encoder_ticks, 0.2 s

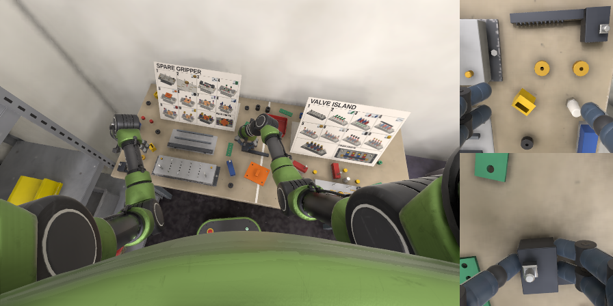R joints -4 11 65 41 -66 98, 537 -118 24, 0 0 -100, -30 -95 0, 27, tips 0 -21 144, 12 24 146, -12 24 146. L joints 15 7 89 -33 -73 -122, 516 400 126, 0 0 -100, 34 94 0, 83, tips 0 51 146, 12 -49 147, -12 -50 147. Torso joints 844. Base. Head -4 67. Camera 93 -3 965, 39 -3 -92, -7 -100 0
1997,2177,2789,2516,1302,3163,27,0,-21,144,12,24,146,-12,24,146,2224,2123,3057,1670,1222,664,83,0,51,146,12,-49,147,-12,-50,147,844,0,0,2048,2001,2807

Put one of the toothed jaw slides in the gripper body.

1999,2176,2792,2517,1299,3162,12,0,8,130,12,-3,136,-12,-1,136,2224,2123,3057,1670,1222,664,84,0,52,146,12,-50,147,-12,-50,147,844,0,0,2048,2001,2807
